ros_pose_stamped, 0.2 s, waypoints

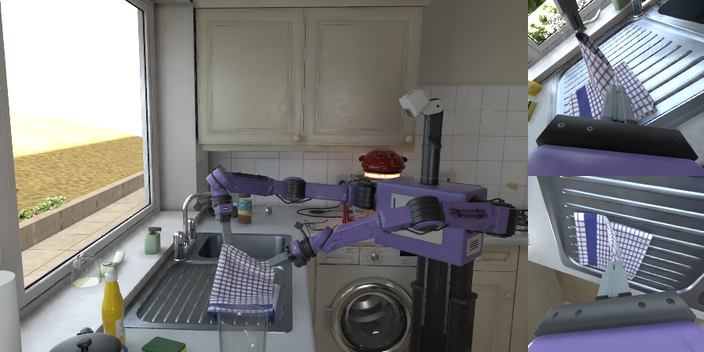R 625 -422 180, 6 30 -95, -41 -86 -30, 2. L 518 -307 104, 51 -72 -46, -80 -21 -56, 3. Camera 1502 753 634, -66 -74 -15, -75 66 0
right_pose: {position: {x: 0.6254, y: -0.4221, z: 0.1802}, orientation: {x: -0.965, y: 0.212, z: 0.003, w: 0.155}}
right_gripper: {position: 0.0018}
left_pose: {position: {x: 0.5177, y: -0.3073, z: 0.1039}, orientation: {x: 0.584, y: -0.624, z: 0.515, w: 0.071}}
left_gripper: {position: 0.0026}

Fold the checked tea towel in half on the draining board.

right_pose: {position: {x: 0.6374, y: -0.4122, z: 0.1898}, orientation: {x: -0.960, y: 0.230, z: -0.042, w: 0.154}}
right_gripper: {position: 0.0021}
left_pose: {position: {x: 0.5288, y: -0.2961, z: 0.1258}, orientation: {x: 0.599, y: -0.597, z: 0.527, w: 0.082}}
left_gripper: {position: 0.0011}
